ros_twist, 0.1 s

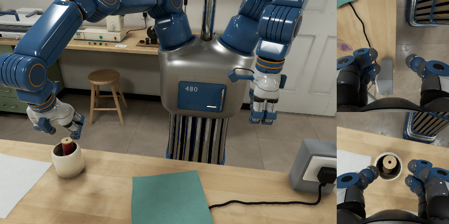R 547 -368 157, -36 -2 -93, -12 99 2, 44, tips 0 -34 116, 16 32 117, -15 33 117. L 466 145 224, -1 0 -100, -100 -5 1, 42, tips 0 32 115, 15 -33 117, -15 -33 117. Camera 1030 -7 569, -82 -12 -55, -15 99 1

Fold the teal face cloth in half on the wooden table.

right_twist: {linear: {x: 0.015, y: 0.069, z: 0.013}, angular: {x: 0.08, y: -0.11, z: 0.52}}
right_gripper: {position: 0.044}
right_thumb: {thumb_x: 0.000, thumb_y: 0.000, thumb_z: 0.000}
right_index: {index_x: 0.000, index_y: 0.000, index_z: 0.000}
right_middle: {middle_x: 0.000, middle_y: 0.000, middle_z: 0.000}
left_twist: {linear: {x: 0.028, y: -0.055, z: -0.039}, angular: {x: 0.01, y: 0.02, z: 0.07}}
left_gripper: {position: 0.044}
left_thumb: {thumb_x: 0.000, thumb_y: 0.000, thumb_z: 0.000}
left_index: {index_x: 0.000, index_y: 0.000, index_z: 0.000}
left_middle: {middle_x: 0.000, middle_y: 0.000, middle_z: 0.000}
